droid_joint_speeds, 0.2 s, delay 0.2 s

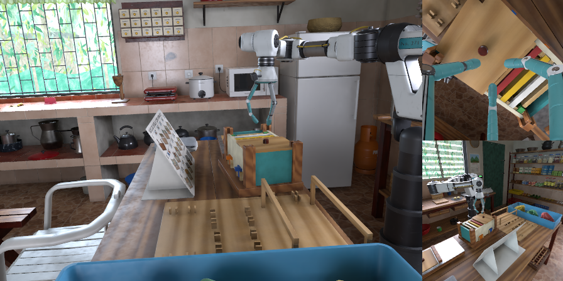R joints 87 81 -80 118 -89 94 -51, 387 -341 248, 3 0 -100, -4 -100 0, 45, tips 0 -29 200, 25 14 199, -25 15 199. Torso joints 420. Base. Camera 1018 672 496, -36 -90 -26, -92 38 -4

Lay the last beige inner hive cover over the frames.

[-0.15, 0.46, -0.02, -0.19, -0.03, -0.18, -0.46, 0.74, 0.000, 0.000, 0.000, 0.000, 0.000, 0.000, 0.000, 0.000, 0.000, 0.000, 0.000, 0.000, 0.00]
